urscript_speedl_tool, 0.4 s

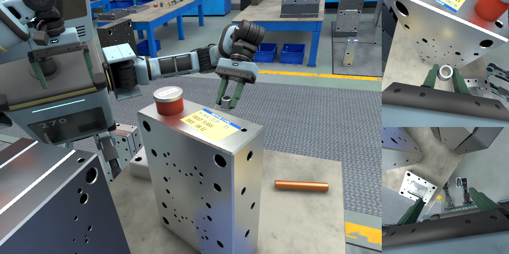R -352 257 698, -2 100 5, -92 0 -38, 110. L 70 374 714, -39 74 -54, -83 -3 56, 34. Camera 761, -5 53 85, 100 9 0

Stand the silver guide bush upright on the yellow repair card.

speedl(in_tool([0.000, 0.000, 0.000, 0.00, 0.00, 0.00]), a=5) # right
rq_move(0) # right
speedl(in_tool([0.226, -0.043, -0.020, 0.06, 0.04, -0.05]), a=5) # left
rq_move(198) # left
